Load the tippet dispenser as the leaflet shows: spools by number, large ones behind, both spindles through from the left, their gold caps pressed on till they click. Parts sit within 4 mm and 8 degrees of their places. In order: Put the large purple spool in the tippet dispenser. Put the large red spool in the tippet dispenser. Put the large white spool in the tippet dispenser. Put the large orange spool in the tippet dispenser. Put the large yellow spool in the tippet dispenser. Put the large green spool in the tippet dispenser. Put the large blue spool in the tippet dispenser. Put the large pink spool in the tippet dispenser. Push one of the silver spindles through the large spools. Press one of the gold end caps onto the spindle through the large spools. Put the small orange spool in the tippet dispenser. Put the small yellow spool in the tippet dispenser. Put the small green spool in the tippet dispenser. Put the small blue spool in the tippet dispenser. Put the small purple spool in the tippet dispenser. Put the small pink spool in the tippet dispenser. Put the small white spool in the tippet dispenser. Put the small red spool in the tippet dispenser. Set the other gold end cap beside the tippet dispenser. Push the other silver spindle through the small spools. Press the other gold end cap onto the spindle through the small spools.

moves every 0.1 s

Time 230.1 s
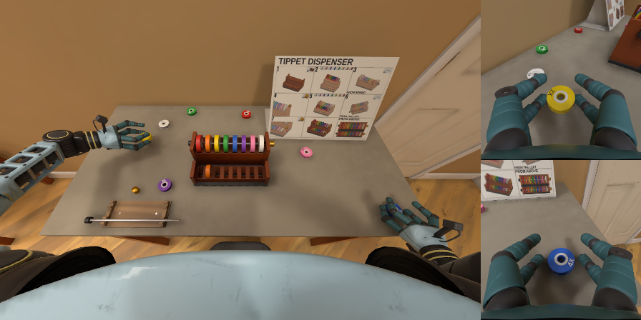C559 R625627283517538591598499482058t519463631i519537631m481537631r481463631e612542192 L406619352575541553557502418040t519528631i519472631m481471631r481529631e378571253 E500558

L538464486500501513500m500506498r500494499
L543461482500501517500
L544462479499502519500r500493499
L545464477498502521500m500506499
L546467476498503522500
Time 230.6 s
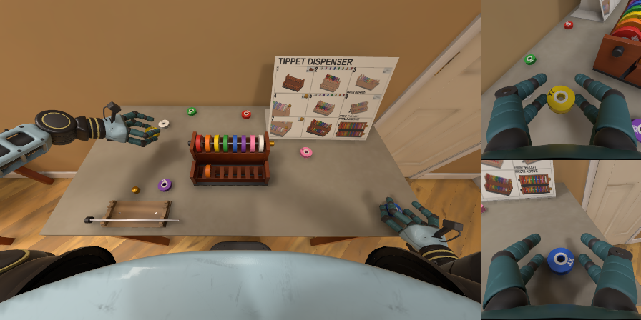C559 R625627283517538591598499482058t519463631i519537631m481537631r481463631e611542192 L423604345562559551554515417040t519528631i519472631m481472631r481529631e372555245 E500558

L545470476498504523500
L544474477497505523500
L543478478496504523500
L543481478496504523500
L542484478496504523500
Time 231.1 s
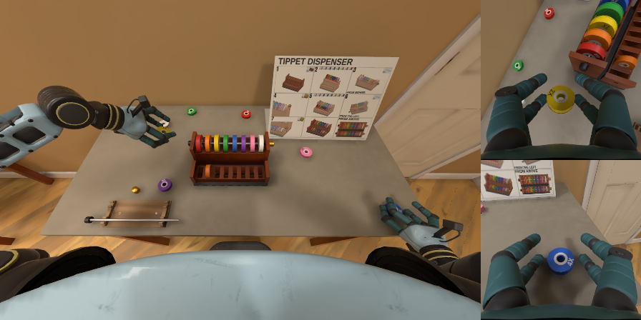C559 R625627283517538591598499482058t519463631i519537631m481537631r481463631e611542192 L441595335542579544541527413040t519528631i519472631m481471631r481528631e373555247 E500558

L543486477495505523500
L543489476494505522500
L545493475493506522500
L546499474493506522500m500507500
L548504474492507522500e550513567
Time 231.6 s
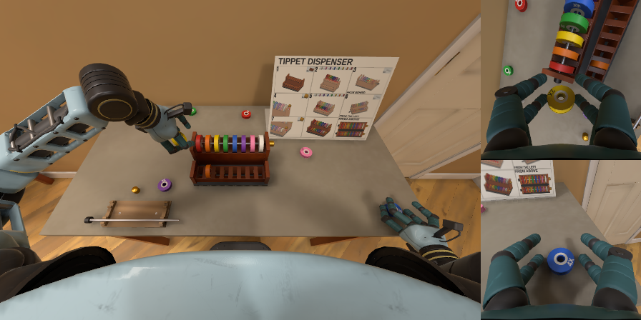C559 R625627283517538591598499482058t519463631i519537631m481537631r481463631e611542192 L459592325518592535525530408040t519528631i519472631m481472631r481528631e383567270 E500558

L550510473492507522500e553499563
L550516473491507521500e554485558
L547524474491507519500e552477549
L542531476491506517500e550475541
L533535481492505514500r500493499e543477530
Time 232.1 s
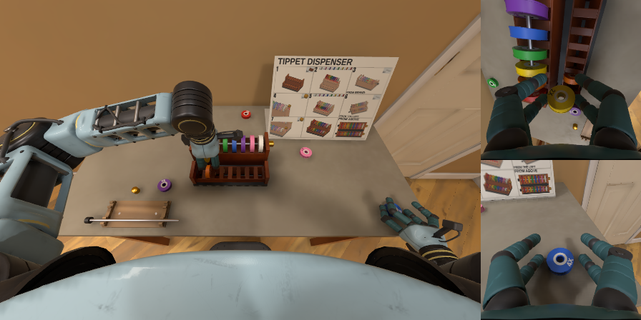C559 R625627283517538591598499482058t519463631i519537631m481537631r481463631e611542192 L478601314493597523509523403040t519528631i519472631m481472632r481528631e405563293 E500558

L524536486494504511500e535482521
L514534492496503507500m500506498
L507530496497502504500
L502524499
L500517500
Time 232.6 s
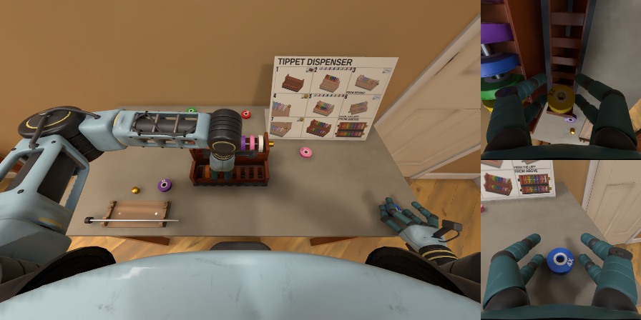C559 R625628283517538591598499482058t519463631i519537631m481537631r481463631e611542192 L483615312484597518503518402040t519528631i519472631m481472631r481528631e415561299 E500558

L499510500
hold
L499501499
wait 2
L499501499
L498502499
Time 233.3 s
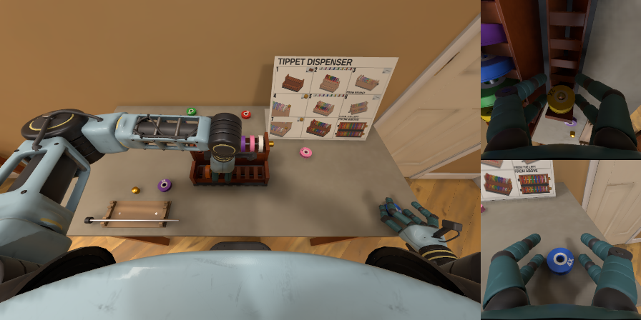C559 R625628283517538591598499482058t519463631i519537631m481537631r481463631e611542192 L483617312485597518503518402040t519528631i519472631m481472631r481528631e415562298 E500558

L497504499500499501500
L497505499
L498505499m500507499
L498505499
L499505499e499499500
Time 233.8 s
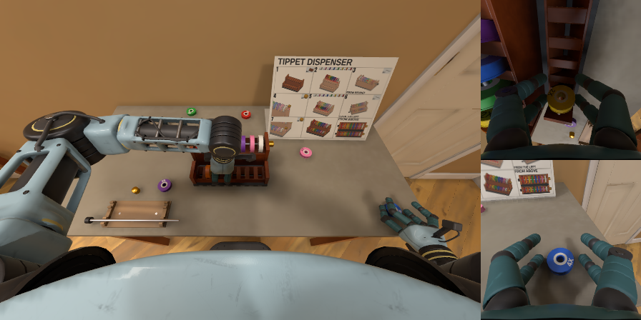C559 R625628283517538591598499482058t519463631i519537631m481537631r481463631e611542192 L483619312483597517504518402040t519528631i519472631m481472631r481528631e415563298 E500558

L499505499
L499505499
L499505499
hold
hold
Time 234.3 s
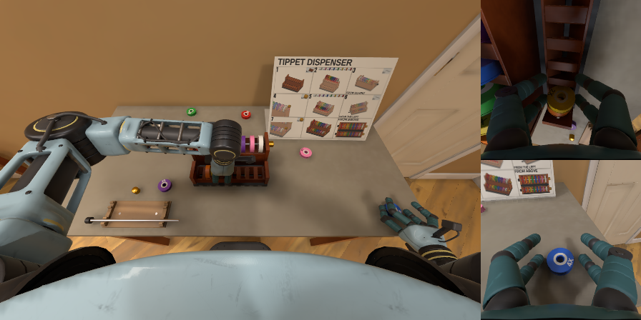C559 R625628283517538591598499482058t519463631i519537631m481537631r481463631e611542192 L483621312483597517504518402040t519528631i519472631m481472631r481528631e415563298 E500558

hold
hold
L499500499
L498501499
hold
hold
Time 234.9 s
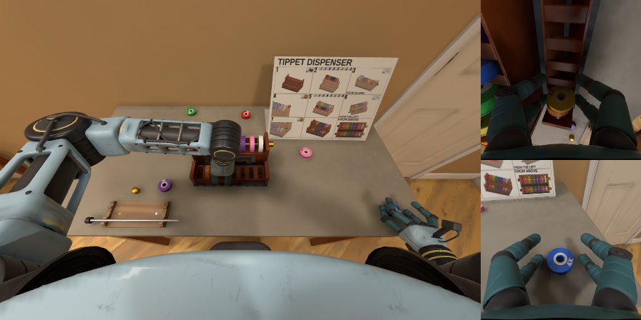C559 R625628283517538591598499482058t519463631i519537631m481537631r481463631e611542192 L482621312484597517504518402039t519528631i519472631m481472631r481528631e415563298 E500558

hold
L499500499500500499500
L499500499500501497500t500501501
L499500499500501496500
L499500499500501495500
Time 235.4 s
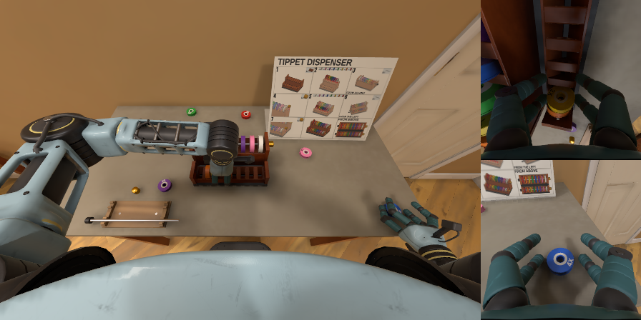C559 R625628283517538591598499482058t519463631i519537631m481537631r481463631e611542192 L483621312487598517504518402040t519529632i519472631m481472631r481528631e414563297 E500558

L500500499500501495500m500507498
L500500499500501495500
L500499498501501495500t500499499
L500499498501501495500
L500499498501501495500
